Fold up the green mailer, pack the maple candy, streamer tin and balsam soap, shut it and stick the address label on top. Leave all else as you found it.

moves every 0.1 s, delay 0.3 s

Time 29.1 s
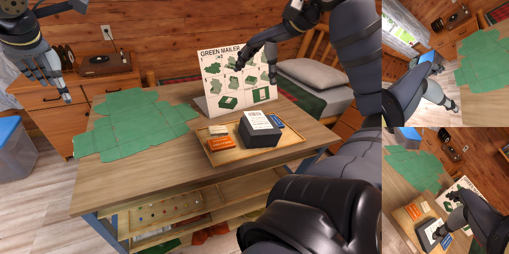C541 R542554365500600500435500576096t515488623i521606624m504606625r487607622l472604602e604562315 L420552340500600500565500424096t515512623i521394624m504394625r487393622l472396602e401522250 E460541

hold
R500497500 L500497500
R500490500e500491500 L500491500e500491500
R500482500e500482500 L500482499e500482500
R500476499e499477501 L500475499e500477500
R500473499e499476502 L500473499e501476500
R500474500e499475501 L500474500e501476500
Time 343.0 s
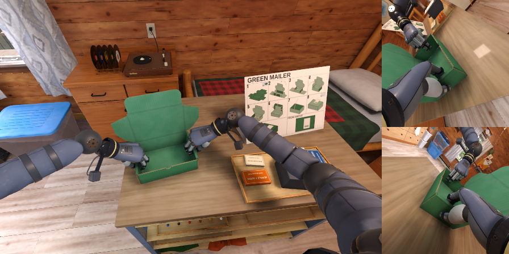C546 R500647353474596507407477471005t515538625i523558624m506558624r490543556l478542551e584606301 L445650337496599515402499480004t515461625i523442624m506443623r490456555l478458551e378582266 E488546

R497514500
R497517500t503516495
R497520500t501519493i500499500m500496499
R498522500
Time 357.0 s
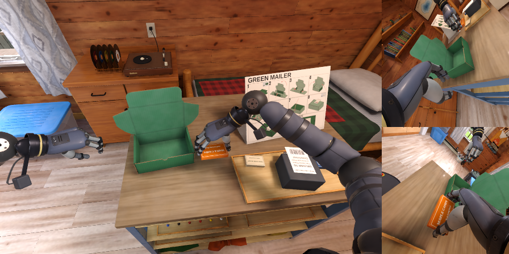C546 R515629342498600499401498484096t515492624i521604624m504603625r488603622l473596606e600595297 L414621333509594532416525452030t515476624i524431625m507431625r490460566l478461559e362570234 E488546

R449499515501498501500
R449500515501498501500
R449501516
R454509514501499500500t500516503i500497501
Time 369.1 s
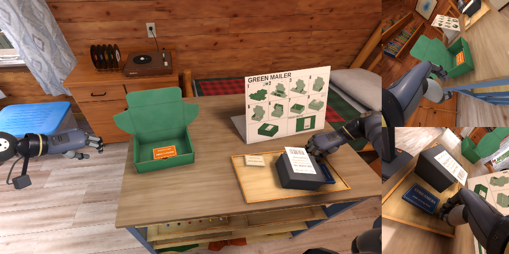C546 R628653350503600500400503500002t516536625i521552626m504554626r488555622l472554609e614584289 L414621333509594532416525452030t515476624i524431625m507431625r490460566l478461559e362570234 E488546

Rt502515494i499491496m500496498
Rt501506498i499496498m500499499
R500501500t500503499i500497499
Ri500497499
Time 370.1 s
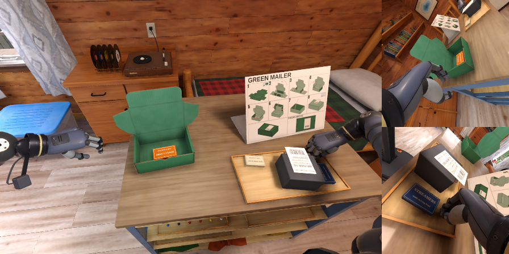C546 R628653350503600500400503500000t515541624i521551626m504550624r488551622l472554609e614584289 L414621333509594532416525452030t515476624i524431625m507431625r490460566l478461559e362570234 E488546

R501490499t500468502i502535501m500531502r500530501l499530501
R502490498t500467499i499532499m500530499r500530499l501527498
R502490497i499517498r501519498
R501493495500500501500t500490499i499509498m500511499r501511498l502509497
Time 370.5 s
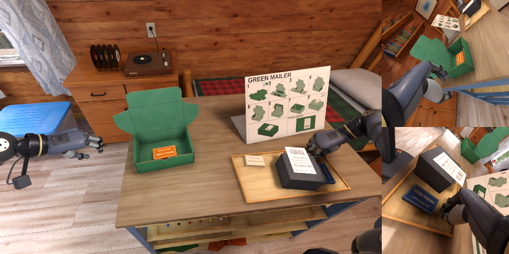C546 R628651350503600500400503500006t515536625i521556627m504558626r487558623l470561612e615583288 L414621333509594532416525452030t515476624i524431625m507431625r490460566l478461559e362570234 E488546

R502495493500501502500t500497500
R502497491l500506498e509494490
R501499490500500501500r500501500
R501500490500500501500
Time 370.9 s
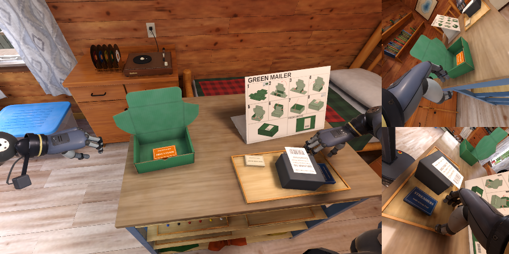C546 R629647349502600500400502500068t515504624i521586626m504588626r487588622l472586610e617582286 L414621333509594532416525452030t515476624i524431625m507431625r490460566l478461559e362570234 E488546

R501500491500501502500
R501500490
R501500490500500502500
R501500490
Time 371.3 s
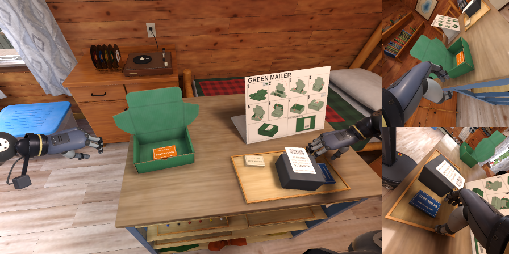C546 R629647345501600500400501501072t515503625i521590625m504590626r488591621l472590609e621580281 L414621333509594532416525452030t515476624i524431625m507431625r490460566l478461559e362570234 E488546

R501500490500500502500
R501500490
R500500488500500501500m502500499
R500500487500500502500
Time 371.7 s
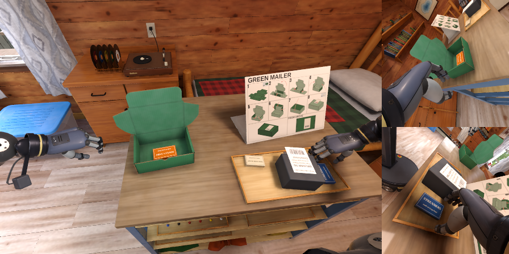C546 R630647341498600500400498502072t515503625i521590625m503590626r488591621l472590609e623579277 L414621333509594532416525452030t515476624i524431625m507431625r490460566l478461559e362570234 E488546

R500499488m503502499
R500500490500499501500m501501500
R501501492500499501500
R499508495500500501500
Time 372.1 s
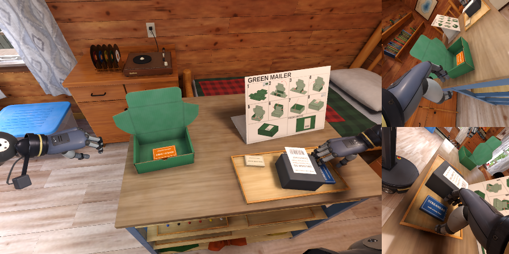C546 R630647337496600500400496503071t515503625i521590625m504589625r488591621l472590609e625577273 L414621333509594532416525452030t515476624i524431625m507431625r490460566l478461559e361570234 E487546

R498515498m499500500
R498517499
R498515500
R498509500
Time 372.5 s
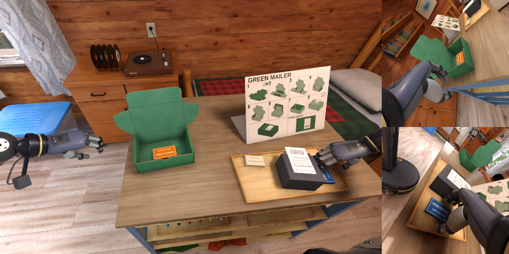C546 R630648333494600500400494503072t515503625i521590625m505591625r488591621l472591609e627575270 L414621333509594532416525452030t515476624i524431625m507431625r490460566l478461559e362570234 E488546

hold
hold
Rt500503500i500495500m500495500r500494500l500495500
Rl500495500
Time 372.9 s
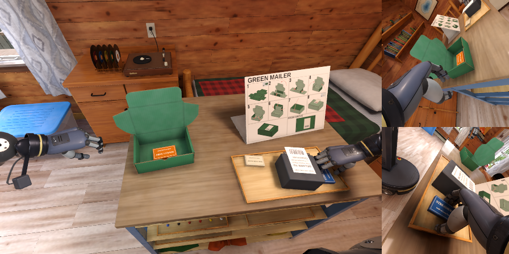C546 R630653333493600500400493503070t515505625i521590625m504590625r488591621l472591609e625579271 L414621333509594532416525452030t515476624i524431625m507431625r490460566l478461559e362570234 E488546

Rt500503500i500495500m500495500r500494500l500497500
Rt500504500i500495500m500495500r500495500l499502499
Rt500504500i500495500m500495500r500495500l499503498
Rt500504500i500495500m500495500r500495500l499505498
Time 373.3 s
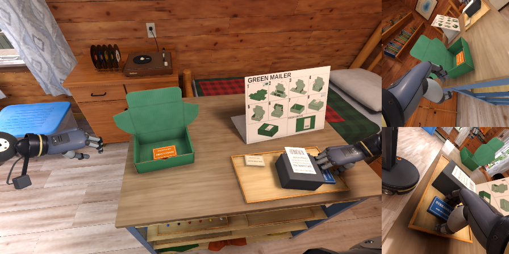C546 R630653333494600500400494503065t515505625i521586625m504585625r488586621l473583611e625579271 L414621333509594532416525452030t515476624i524431625m507431625r490460566l478461559e362570234 E488546

Rt500504500i500495500m500495500r500495500l499508498
Rt500505500i500495500m500495500r500495500
Rt500505500i500495500m500495500r500495500
Rt500505500i500495500m500495500r500495500
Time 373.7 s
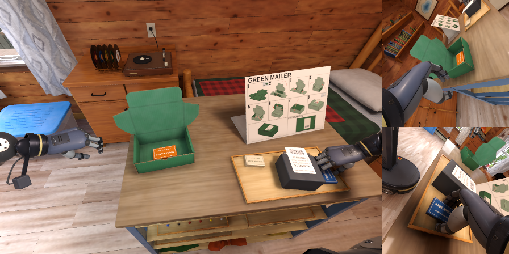C546 R630653333494600500400494503058t515507625i521581625m504580625r488580621l473583611e625579271 L414621333509594532416525452030t515476624i524431625m507431625r490460566l478461559e362570234 E488546

Rt500505500i500495500m500495500r500495500
Rt500501500i500499500m501500500r500495500
Rt500508499i500497499m500499499r499500500
Rt500516499i500494499m500498499r500499500
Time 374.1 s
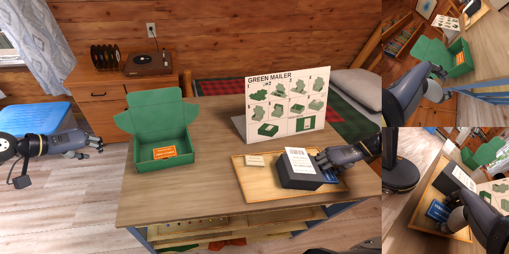C546 R630653333495600500400495503050t515509624i521574626m504574625r488574621l472590609e625579271 L414621333509594532416525452030t515476624i524431625m507431625r490460566l478461559e362570234 E488546

Rt501521498i499492499m500496499r500498500
Rt501519498
R500501500t501520498i500490498m500494499
Rt501519498r501496499
R501501500500500500500
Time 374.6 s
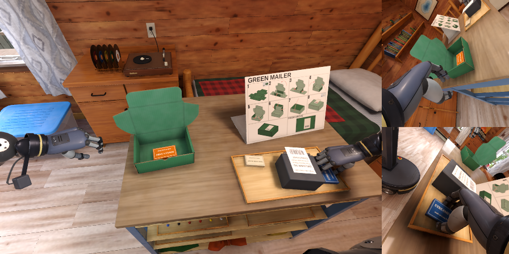C546 R630653333495600500400495503047t515511624i521574626m504574625r487573622l472590609e625579271 L414621333509594532416525452030t515476624i524431625m507431625r490460566l478461559e362570234 E488546

hold
R502501500500500499500
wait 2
R501501500
hold
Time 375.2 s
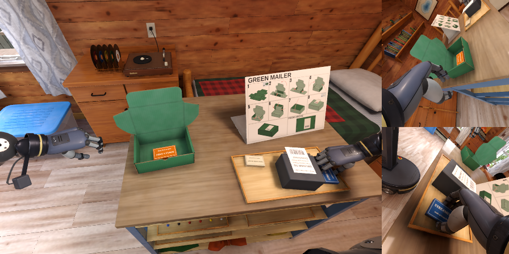C546 R630653333495600500400495503047t516511624i521573625m504573625r488573622l472590609e626579271 L414621333509594532416525452030t515476624i524431625m507431625r490460566l478461559e362570234 E488546

Rt499519497r500498499
hold
R500493500
R500480500
R500468500
R500464500
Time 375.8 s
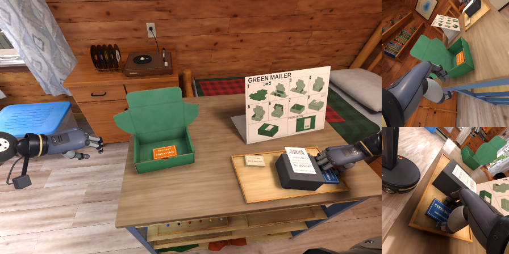C546 R630653333495600500400495503047t516511624i521573625m504573625r488573621l472590609e625579271 L414621333509594532416525452030t515476624i524431625m507431625r490460566l478461559e362570234 E488546

R500463500
R500462500
R489468502500499500500
R469479504500498500500
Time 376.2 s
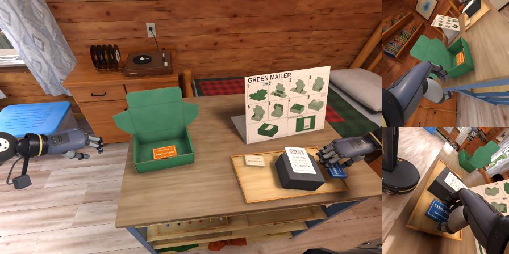C546 R630640333496600500400496503047t515511624i521573625m504573625r488573621l472590609e628570269 L414621333509594532416525452030t515476624i524431625m507431625r490460566l478461559e362570234 E488546

R453490506500497500500
R447496507
R445499509500498501500
R445500509500498501500
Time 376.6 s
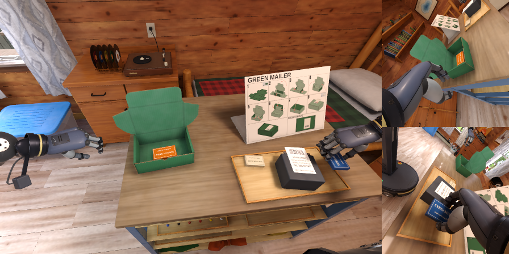C546 R622629334496600500400496501047t515511624i521573625m504573625r488573621l472590609e630558267 L414621333509594532416525452030t515476624i524431625m507431625r490460566l478461559e361570234 E487546

R446500509501498501500
R446500508501498500500e495526507
R445499508500498500500e492530511
R445499508500498501500e489532515
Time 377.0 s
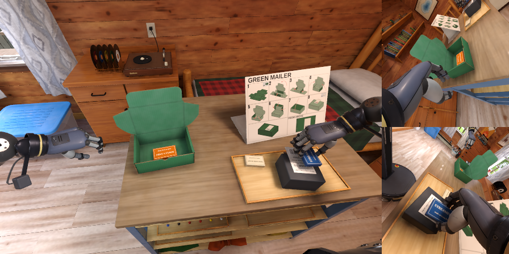C546 R599629337496600499400496497047t515511624i521573625m504573625r488573621l472590609e630560267 L414621333509594532416525452030t515476624i524431625m507431625r490460566l478461559e362570234 E488546

R445500508500498501500e486532518
R446500509501498500500
R446500508501498500500
R446500508500498501500
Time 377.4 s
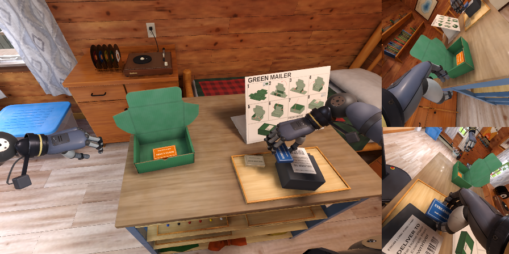C546 R579628340496600499400496494047t515511624i521573625m504573625r488573621l472590609e627572272 L414621333509594532416525452030t515476624i524431625m507431625r490460566l478461559e362570234 E488546

R445500508500497501500
R445500508
R446499507500498500500
R446499507500498500500
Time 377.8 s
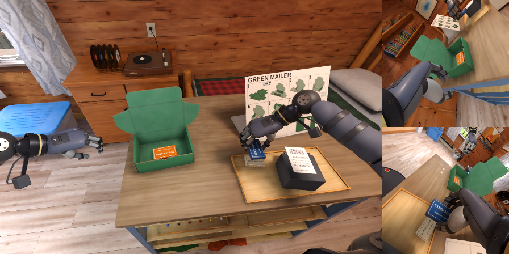C546 R553628345496600499401496491047t515511624i521573625m504573625r488573621l472590609e619585281 L414621333509594532416525452030t515476624i524431625m507431625r490460566l478461559e362570234 E488546

R446500508501498500500
R446500508501498501500
R446500508500498501500
R445500508500497500500
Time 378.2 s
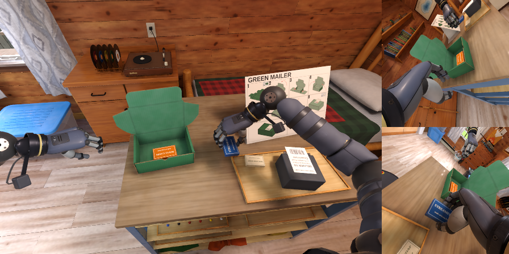C546 R529628348496600499401496487047t515511624i521573625m504573625r488573621l472590609e605593293 L414621333509594532416525452030t515476624i524431625m507431625r490460566l478461559e362570234 E488546

R445499508
R446499508501498500500
R446499507501498501500
R446500507501498501500
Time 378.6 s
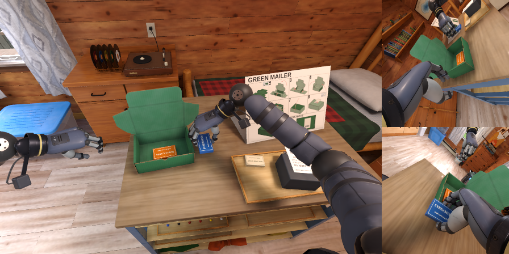C546 R506628351496600499401496484047t515511624i521573625m504573625r488573621l472590609e588598304 L414621333509594532416525452030t515476624i524431625m507431625r490460566l478461559e362570234 E488546

R446501507501498500500
R447503508500498500500
R457515506500498501500e461495507
R475535504501498501500
